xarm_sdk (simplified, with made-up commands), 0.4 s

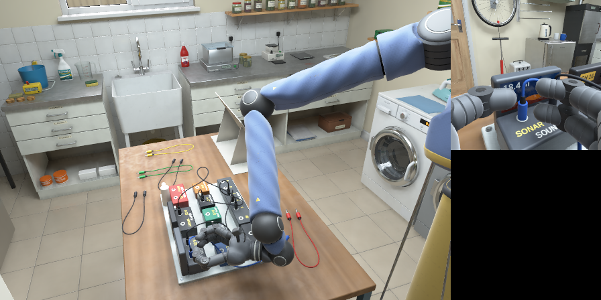R 742 -542 107, 62 -78 -9, -79 -62 -2, 19, tips 0 -22 159, 15 20 160, -15 20 160. Base. Camera 1113 112 871, -53 -69 -50, -78 62 -3
arm.set_servo_cartesian([741.9, -541.8, 107.0, -165.7, -84.5, -66.1])
arm.set_gripper_position(108)
arm.move_thumb(0.0, -21.9, 158.9)
arm.move_index(15.2, 19.8, 160.0)
arm.move_middle(-15.2, 19.9, 159.6)
base.move(0.0, 0.0, 0.0)

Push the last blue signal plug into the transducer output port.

arm.set_servo_cartesian([722.2, -527.0, 145.9, -136.8, -77.6, -94.2])
arm.set_gripper_position(103)
arm.move_thumb(0.0, -21.7, 158.3)
arm.move_index(15.2, 19.5, 159.7)
arm.move_middle(-15.2, 19.5, 159.8)
base.move(-0.1, 0.1, 0.0)
